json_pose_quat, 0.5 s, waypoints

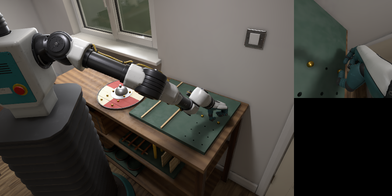R 111 -803 48, -14 -15 -98, 52 -85 5, 10, tips 18 29 106, 17 65 108, 6 44 74, -10 40 66, -21 39 59. Base. Camera -666 -513 814, 79 7 -60, 0 -99 -11
{"arm": {"position": [0.111, -0.803, 0.048], "rotation": [0.052, 0.958, 0.269, -0.089], "gripper": 0.010, "thumb": [0.018, 0.029, 0.106], "index": [0.017, 0.065, 0.108], "middle": [0.006, 0.044, 0.074], "ring": [-0.010, 0.040, 0.066], "little": [-0.021, 0.039, 0.059]}, "base": [0.000, 0.000, 0.000]}

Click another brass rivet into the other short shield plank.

{"arm": {"position": [0.099, -0.815, 0.043], "rotation": [0.054, 0.961, 0.256, -0.092], "index": [0.017, 0.066, 0.107], "middle": [0.006, 0.044, 0.075], "ring": [-0.010, 0.041, 0.065]}}
